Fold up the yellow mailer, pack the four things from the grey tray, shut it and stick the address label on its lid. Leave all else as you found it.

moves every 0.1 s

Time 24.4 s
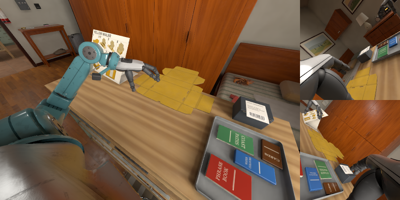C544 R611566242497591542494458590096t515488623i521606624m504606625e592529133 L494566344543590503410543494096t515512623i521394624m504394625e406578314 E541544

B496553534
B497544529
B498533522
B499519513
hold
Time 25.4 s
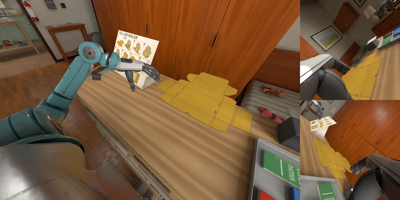C544 R611566242497591542494458590096t515488623i521606624m504606625e592529133 L494566344543590503410543494096t515512623i521394624m504394625e406578314 E541544

hold
hold
E495496
E474480
E443458
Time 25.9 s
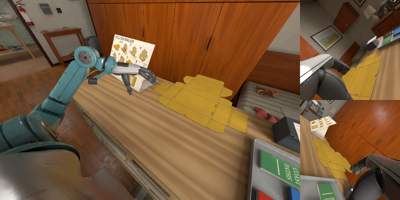C541 R610567248495591542489458590096t515488623i521606624m504606625e598530138 L488567343542590505410543489096t515512623i521394624m504394625e401579308 E537541

E416438
E405429
E415437
E443458
hold
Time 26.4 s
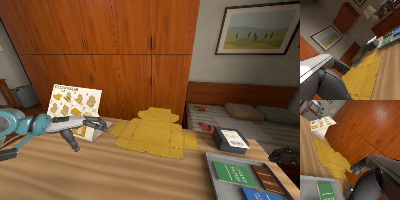C523 R592574291478591536453458577096t515488623i521606624m504606625e627537185 L442574327537590522423543453096t515512623i521394624m504394625e377586259 E513523

hold
hold
hold
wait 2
Lt512506498i501493497m500491499
Lt514515494i502492497m500483495
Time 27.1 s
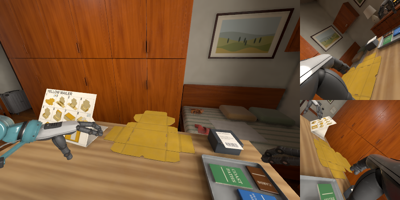C522 R591574293477591535451458576096t515488623i521606624m504606625e627537188 L439574326536590523424543451096t522515622i522392623m504388625e376587257 E512522

Lt514519490i502493497m500483494
Lt514514491i502493497m500483493
Lt514509492i501493496m500484491
Lt513503495i501493496m500485491
Lt512501496i501493496m500489493
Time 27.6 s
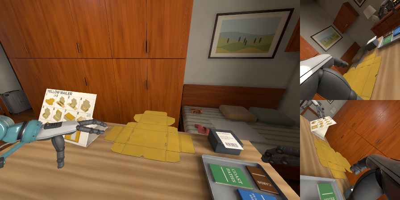C522 R591574293477591535451458576096t515488623i521606624m504606625e627537188 L439574326536590523424543451096t544532611i524383619m504361612e376587257 E512522

Lt509500497m500493496
Lt509500497i501493496m500495497
Lt508500497i501494495m500495497
Lt508499497i501494495m501495497
Lt510499496i501494495m501495497
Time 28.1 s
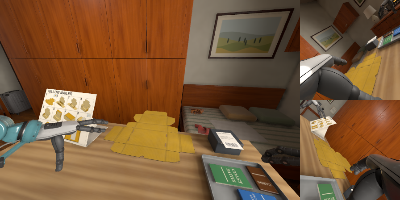C522 R591574293477591535451458576096t515488623i521606624m504606625e627537188 L439574326536590523424543451096t558532606i525375614m504352606e376587257 E512522

Rt514493497i501509496m500510498 Lt510499496i500494495m500495496
Rt514483493i502508497m500517495 Lt509499496i500494495m500496496
Rt511481490i503507497m500517494 Lt511499494i500494495
Rt509487492i502507497m500517493 Lt512498493i501494495
Rt510493494i501507496m500516491 Lt512498492i501494495
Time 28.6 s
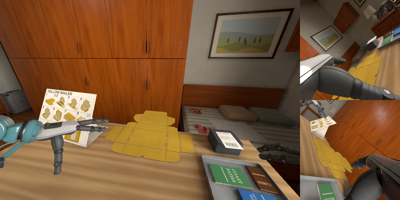C522 R591574293477591535451458576096t532469613i524616620m504629618e627537188 L439574326536590523424543451096t576528598i525371611m504347602e376587257 E512522

Rt509498497i501507496m500514492 Lt512498491i501494495
Rt509499498i501507496m500511493 Lt510498492i501494495
Rt508500498i501507496 Lt510497492i500494495
Rt509500498i500507496m501506497 Lt510497491i500494494
Rt510499496i500506495m501505497 Lt509496491i500495494
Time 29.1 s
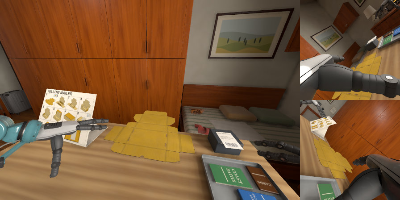C522 R591574293477591535451458576096t547468610i525624615m504645608e627537188 L439574326536590523424543451096t594524584i526364605m504347602e376587257 E512522

Rt510500496i500506495m500505497 Lt509496490i501495494
Rt512500495i501506495m500505496 Lt508496491i501495494
Rt510501496i501506495m500505496 Li501495494
R500500504499500501500t509501497i501506495m500504496 L500501502t505498494i501495494
R502499523496502505500t510501496i501506495 L503507513497496502500t505497493i501495494
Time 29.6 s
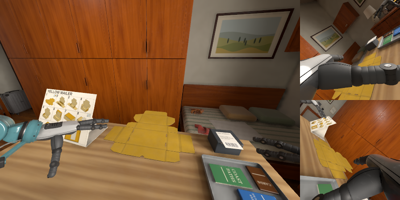C522 R591574294476591534452458577096t564471605i525628612m504653602e628538189 L440575327536591523424542450096t604518572i526361602m504347602e376587257 E512522

R504499543492504509500t510501495i501506495 L505513526494492504500t506496491i500495494
R501502554489505510500t512499491i500506495 L506516534493491505500t506496490i500495494
R496504555488505508500t512498489i500506495 L505516535494490505500i500495494
R489508553487505506500t512500490i500506495e491537571 L504516534494490506500t504497493i501496494
R482513551486506503500t511502491i501506494 L505516533494490505500t504496493i501498497
